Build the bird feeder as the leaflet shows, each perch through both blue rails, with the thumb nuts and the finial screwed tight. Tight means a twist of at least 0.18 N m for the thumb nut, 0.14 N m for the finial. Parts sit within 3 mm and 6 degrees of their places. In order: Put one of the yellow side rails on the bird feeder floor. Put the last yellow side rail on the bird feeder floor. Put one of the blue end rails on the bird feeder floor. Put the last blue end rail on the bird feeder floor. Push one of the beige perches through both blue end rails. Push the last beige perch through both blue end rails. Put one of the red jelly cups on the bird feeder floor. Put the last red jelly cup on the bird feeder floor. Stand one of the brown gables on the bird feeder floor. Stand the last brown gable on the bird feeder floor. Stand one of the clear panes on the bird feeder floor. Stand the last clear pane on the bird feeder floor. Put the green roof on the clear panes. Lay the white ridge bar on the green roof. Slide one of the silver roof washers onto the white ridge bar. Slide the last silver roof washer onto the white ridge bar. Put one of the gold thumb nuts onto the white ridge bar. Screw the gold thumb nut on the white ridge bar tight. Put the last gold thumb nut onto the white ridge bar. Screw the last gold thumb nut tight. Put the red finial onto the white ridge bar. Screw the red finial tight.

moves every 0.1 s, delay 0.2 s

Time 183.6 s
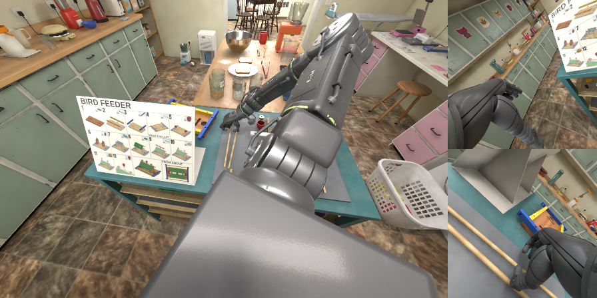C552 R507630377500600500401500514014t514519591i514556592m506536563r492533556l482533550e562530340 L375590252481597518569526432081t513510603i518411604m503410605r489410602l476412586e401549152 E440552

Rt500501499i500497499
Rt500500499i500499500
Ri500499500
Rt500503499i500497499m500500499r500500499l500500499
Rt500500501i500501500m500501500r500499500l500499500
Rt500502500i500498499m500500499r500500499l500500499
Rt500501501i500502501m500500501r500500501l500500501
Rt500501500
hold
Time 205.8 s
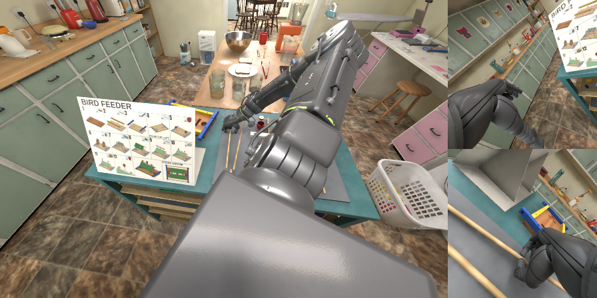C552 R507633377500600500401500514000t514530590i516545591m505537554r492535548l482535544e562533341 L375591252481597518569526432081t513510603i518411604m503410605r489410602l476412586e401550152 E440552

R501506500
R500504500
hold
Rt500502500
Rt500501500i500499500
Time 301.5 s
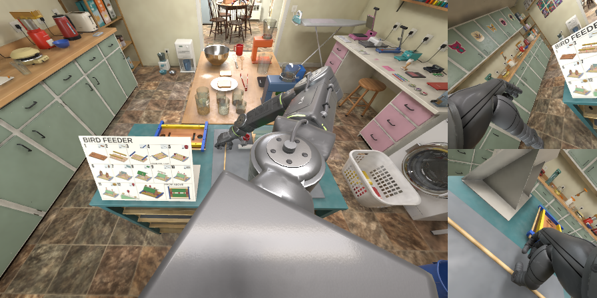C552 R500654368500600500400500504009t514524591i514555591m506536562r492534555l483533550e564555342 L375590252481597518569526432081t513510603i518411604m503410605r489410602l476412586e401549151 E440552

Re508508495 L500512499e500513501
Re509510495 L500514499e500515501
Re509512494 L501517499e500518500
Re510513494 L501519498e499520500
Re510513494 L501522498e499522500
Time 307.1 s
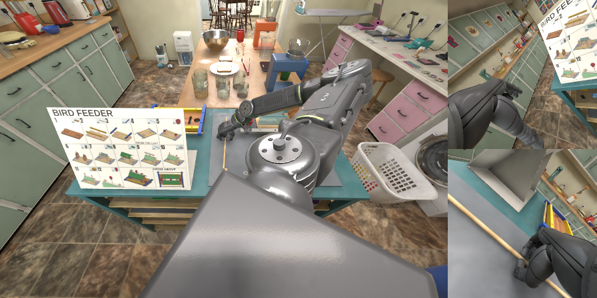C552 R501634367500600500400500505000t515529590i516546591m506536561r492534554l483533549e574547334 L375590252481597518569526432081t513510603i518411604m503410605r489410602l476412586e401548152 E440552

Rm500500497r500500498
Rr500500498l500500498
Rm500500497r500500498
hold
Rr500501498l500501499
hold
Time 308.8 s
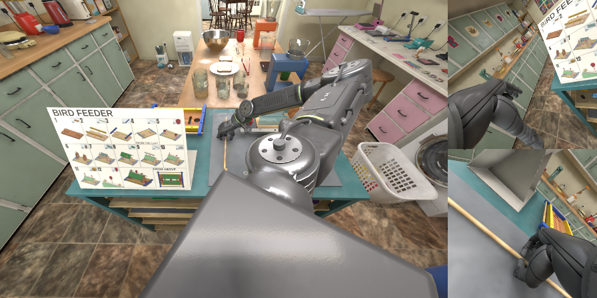C552 R501634367500600500400500505000t515530590i516545592m506538554r491535548l482534544e574547334 L375590252481597518569526432081t513510603i518411604m503410605r489410602l476412586e401548152 E440552

R500490499
R500490499
R501490499
R501490499
R500491499
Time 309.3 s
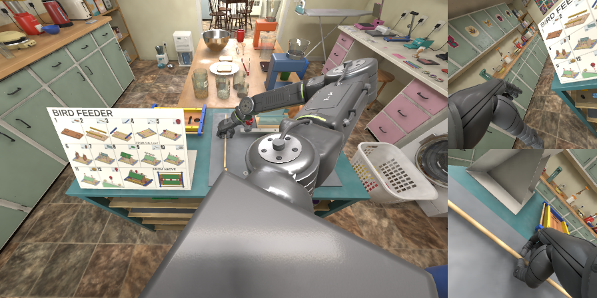C552 R501630367500600500400500505000t515530590i516545592m506538554r491535548l482534544e575546333 L375590252481597518569526432081t513510603i518411604m503410605r489410602l476412586e401548152 E440552

R500493499
R501495499
hold
R501498499
hold
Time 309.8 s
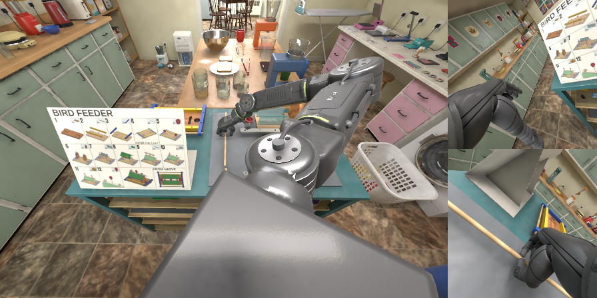C552 R501627367500600500400500505000t515530590i516545592m506538554r491535548l482534544e576545332 L375590252481597518569526432081t513510603i518411604m503410605r489410602l476412586e401548152 E440552

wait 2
R500494505500503500500
R500489512499506500500
R500484518499508500500
R501484520499509501500
R502488522499513501500
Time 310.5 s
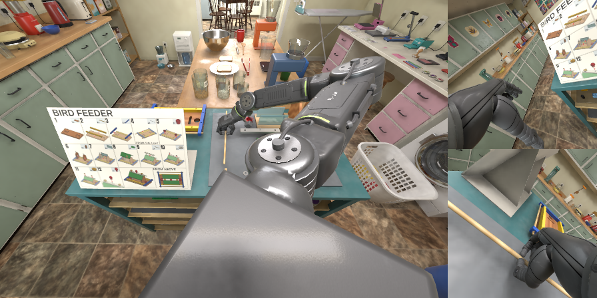C552 R501625369500600500400500508000t515530590i516545592m506538554r491535548l482534544e576544332 L375590252481597518569526432081t513510603i518411604m503410605r489410602l476412586e401548152 E440552

R503492522499516501500
R504496523500518500500
R504497524500519500500
R505498524500519500500
R505497524500519501500
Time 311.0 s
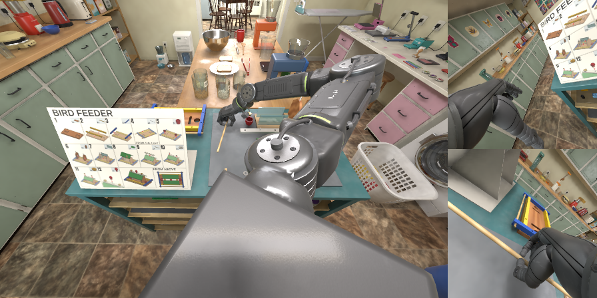C552 R502621379499600498404500528000t515530590i516545592m506538554r491535548l482534544e575543332 L375590252481597518569526432081t513510603i518411604m503410605r489410602l476412586e401548152 E440552

R505497523500519501500
R505498522500519501500e495500505
R504498523500519500500
R504498523500519500500
R504498523500519500500
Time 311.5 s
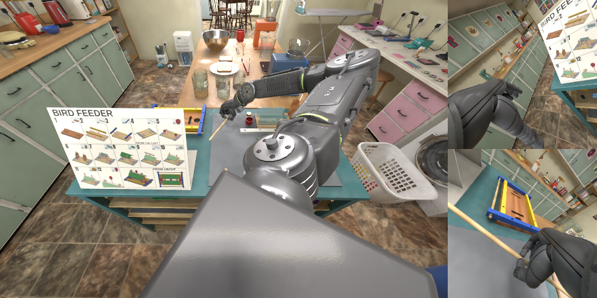C552 R504620390497600497417499555000t515530590i516545592m506538554r491535548l482534544e573542334 L375590252481597518569526432081t513510603i518411604m503410605r489410602l476412586e401548152 E440552

R505497522500519500500
R506497523500519500500
R506497523500519500500
R506497524501519501500
R506497523500519501500
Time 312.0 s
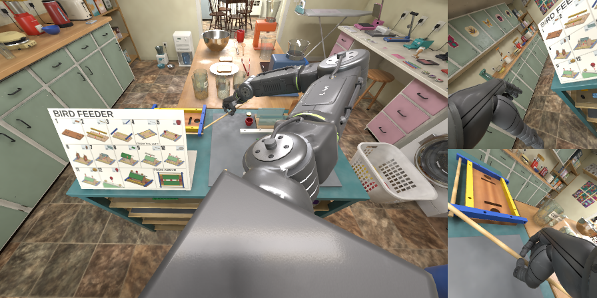C552 R505620400496600497436500577000t515530590i516545592m506538554r491535548l482534544e570543337 L375590252481597518569526432081t513510603i518411604m503410605r489410602l476412586e401549152 E440552

R509499521500519501500
R512501519500519500500
R514503517501518500500
R515504516501517500500
R516504516501517500500
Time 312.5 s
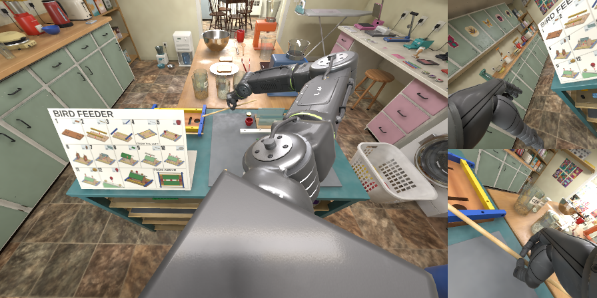C552 R509620410494600497461500592000t515530590i516545592m506538554r491535548l482534544e567545340 L375590252481597518569526432081t513510603i518411604m503410605r489410602l476412586e401549151 E440552

R516504516500518501500t501503499i501495497
R515504516500518501500
R515504516500517500500
R512507513500514500500
R509509511501511500500
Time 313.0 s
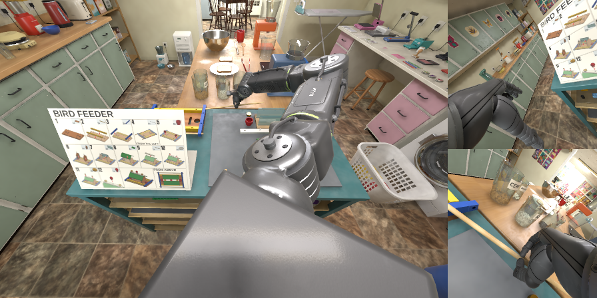C552 R515623418493600499487500599000t515529590i516545592m506538554r491535548l482534544e564547342 L375590251481597518569526432081t513510603i518411604m503410605r489410602l476412586e401549151 E440552

R507511508501509500500
R505511507500507500500
R503507504500505500500
hold
hold
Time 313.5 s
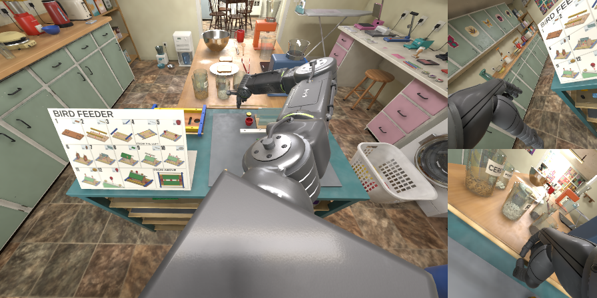C552 R519627424492600500505500600000t515529590i516545591m506538554r491535548l482534544e560550344 L375590251481597518569526432081t513510603i518411604m503410605r489410602l476412586e401549151 E440552

hold
hold
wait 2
R498504500499500500500
R496509500497500501500
R494513500496500502500
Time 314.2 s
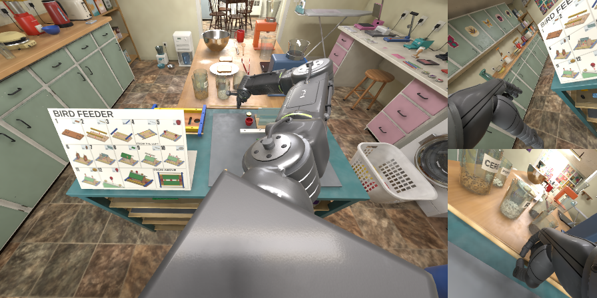C552 R519628424492600500507500600000t515529590i516545591m506538554r491535548l482534544e559551344 L375590251481597518569526432081t513510603i518411604m503410605r489410602l476412586e401549151 E440552

R493514500496499502500
R494514500496499502500
R495513500496500502500
R496510500
R498507500
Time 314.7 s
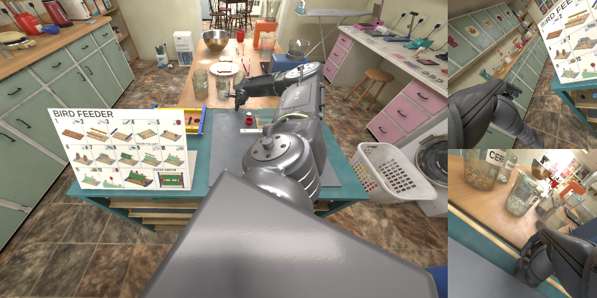C552 R517634425490599495506506600000t515529590i516545591m506538554r491535548l482534544e555554346 L375590251481597518569526432081t513510603i518411604m503410605r489410602l476412586e401549151 E440552

R500504499
R501503499
hold
hold
hold
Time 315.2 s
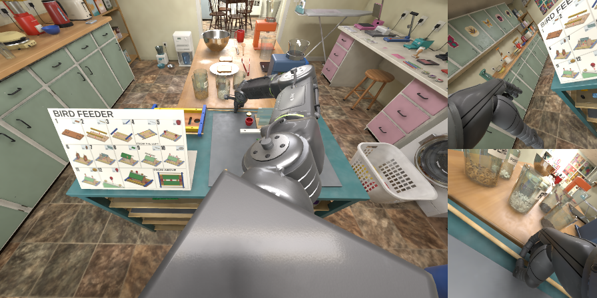C552 R516637425489599492506508599000t515529590i516545591m506538554r491535548l482534544e553556347 L375590251481597518569526432081t513510603i518411604m503410605r489410602l476412586e401549151 E440552

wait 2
R501501499
R501502499t500503499i500497498
Rt500501500i500499499
Rt500499500i500501500
Rt500498500i500501500
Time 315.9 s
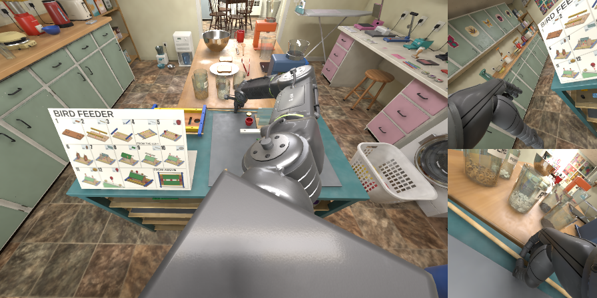C552 R516637425489599492506509599000t515529590i516545591m506537554r491535548l482534544e553556348 L375590252481597518569526432081t513510603i518411604m503410605r489410602l476412586e401549152 E440552

Rt500497500i500502500
Rt500497500i500503500
Rt499493501i499508500m500500501r500500501l500500501
Rt499492501m500499504
Rt498491501m500500505r500499505l500499504
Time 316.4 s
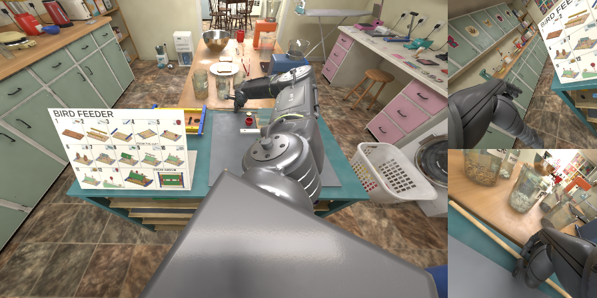C552 R516637425489599492506509599002t516528589i516548591m506537554r491535548l482534544e553556348 L375590252481597518569526432081t513510603i518411604m503410605r489410602l476412586e401549152 E440552

Rt498491502m500500505
Rm500500504l500500503
Rt498493502m500499503r500500502l500500501
Rr500500502l501500501
hold
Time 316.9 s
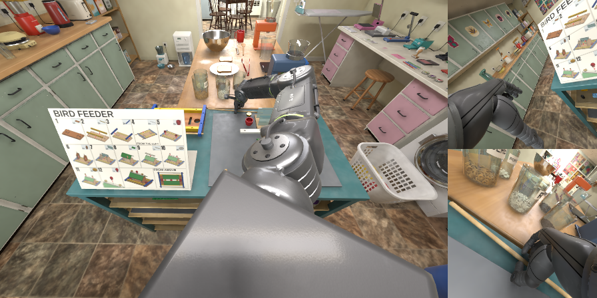C552 R516637426489599492507509599010t515523589i515554592m506537561r491534553l481534548e553556348 L375590252481597518569526432081t513510603i518411604m503410605r489410602l476412586e401549152 E440552

Rt498494502l500500501
Rr500500501l500500501
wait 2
R500503498
R499502497
R497501497
R493501497501499499500
R488501497501499498500t500496502
R485501497500498497500
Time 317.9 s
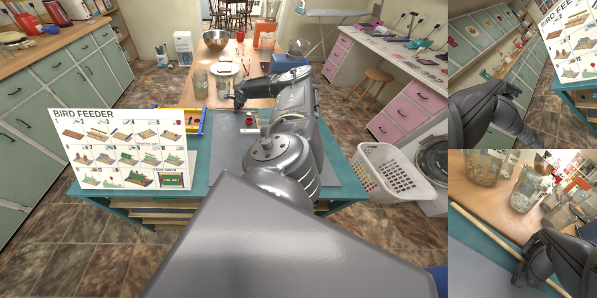C552 R515637425489599492506509599011t513522589i515554592m506536562r491534555l482533549e552556348 L375590252481597518569526432081t513510603i518411604m503410605r489410602l476412586e401549151 E440552

R484502498t502498501
R484502498500499497500t503499500
R486502498501499497500t503499500
R487503498
R490503498t503498501
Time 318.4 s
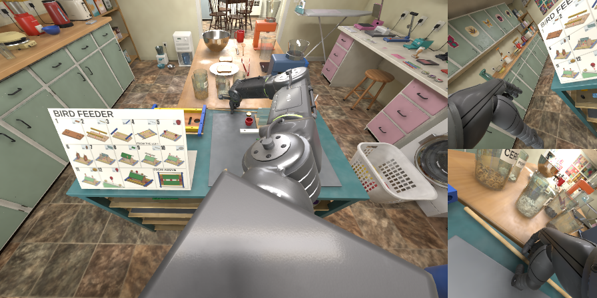C552 R509637425493599491505509599012t512520589i515554592m506536562r491534555l482533549e550558349 L375590252481597518569526432081t513510603i518411604m503410605r489410602l476412586e401549152 E440552

R493503499500499499500
hold
Rt504498501
Rt504498501
hold
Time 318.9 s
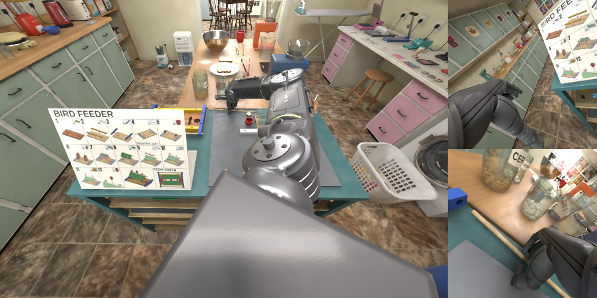C552 R507637425495599491504509599012t513520588i515554592m506536562r491534555l482533549e547559350 L375590252481597518569526432081t513510603i518411604m503410605r489410602l476412586e401549152 E440552

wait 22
Rt502499502
hold
hold
R499501498
R500499498t501497502i500499500
R500499499500501500500t500502502
R500499499498501500500
R500500500496501500500t500503501
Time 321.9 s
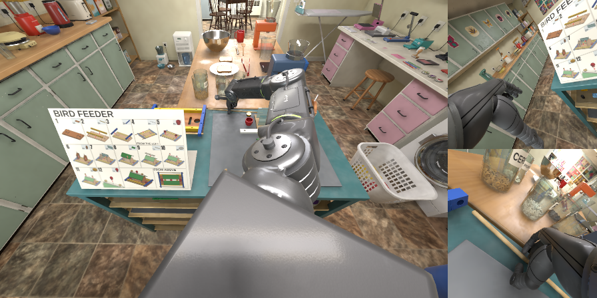C552 R506637425495599491503509599012t514520588i515554592m506536562r491534555l482533549e547559349 L375590252481597518569526432081t513510603i518411604m503410605r489410602l476412586e401549152 E440552

R500500500494501500500t500504501
R500499501493502500500t500501500i500498499
R501499500493502500500t500503499i500496498m500500498r500500498l500500499
R501499500493502500500t500503498m500500497l501500498
R501499500493501500500t500503499r500500498
